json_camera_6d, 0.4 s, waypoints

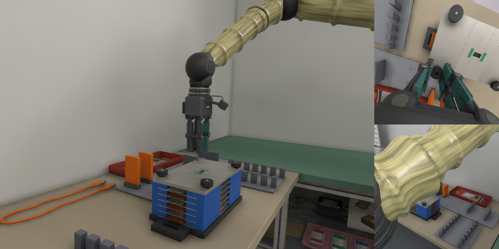R 32 63 762, -3 99 13, -49 10 -86, 24. Base. Camera 1130, 3 -99 -13
{"arm": {"position": [0.032, 0.063, 0.762], "rotation": [0.869, 0.087, -0.487, -0.494, 0.101, -0.863], "gripper": 0.024}, "base": [0.000, 0.000, 0.000]}

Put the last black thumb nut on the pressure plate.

{"arm": {"position": [0.033, 0.072, 0.763], "rotation": [0.790, 0.098, -0.605, -0.612, 0.086, -0.786], "gripper": 0.019}, "base": [0.000, 0.000, 0.000]}
